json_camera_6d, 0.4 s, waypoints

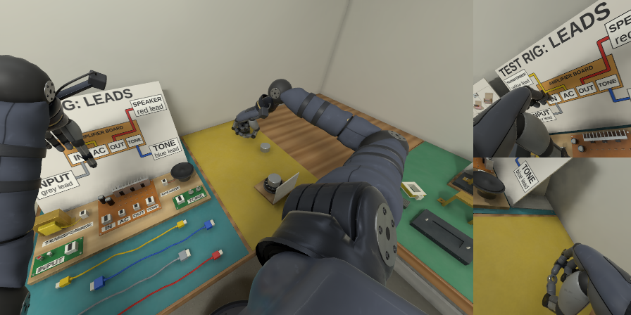R 32 -80 705, 0 73 68, -92 -27 29, 5, tips 17 32 106, 18 61 108, 6 44 67, -10 41 60, -22 40 54. L -380 -12 439, 0 73 68, 78 42 -45, 96, tips 15 12 123, 21 -106 124, 4 -106 125, -13 -107 122, -28 -104 102. Camera 480, 0 -73 -68
{"right": {"position": [0.032, -0.080, 0.705], "rotation": [-0.401, 0.624, -0.670, -0.916, -0.273, 0.294], "gripper": 0.005, "thumb": [0.017, 0.032, 0.106], "index": [0.018, 0.061, 0.108], "middle": [0.006, 0.044, 0.067], "ring": [-0.010, 0.041, 0.060], "little": [-0.022, 0.040, 0.054]}, "left": {"position": [-0.380, -0.012, 0.439], "rotation": [0.621, -0.535, 0.573, 0.784, 0.424, -0.454], "gripper": 0.096, "thumb": [0.015, 0.012, 0.123], "index": [0.021, -0.106, 0.124], "middle": [0.004, -0.106, 0.125], "ring": [-0.013, -0.107, 0.122], "little": [-0.028, -0.104, 0.102]}}

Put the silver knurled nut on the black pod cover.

{"right": {"position": [0.031, -0.118, 0.742], "rotation": [-0.338, 0.638, -0.692, -0.941, -0.228, 0.249], "gripper": 0.000, "thumb": [0.017, 0.034, 0.105], "index": [0.019, 0.056, 0.106], "middle": [0.006, 0.045, 0.065], "ring": [-0.010, 0.042, 0.058], "little": [-0.021, 0.041, 0.052]}, "left": {"position": [-0.380, -0.012, 0.439], "rotation": [0.621, -0.535, 0.573, 0.784, 0.423, -0.454], "gripper": 0.096, "thumb": [0.015, 0.012, 0.123], "index": [0.021, -0.106, 0.124], "middle": [0.004, -0.106, 0.125], "ring": [-0.013, -0.107, 0.122], "little": [-0.028, -0.104, 0.102]}}
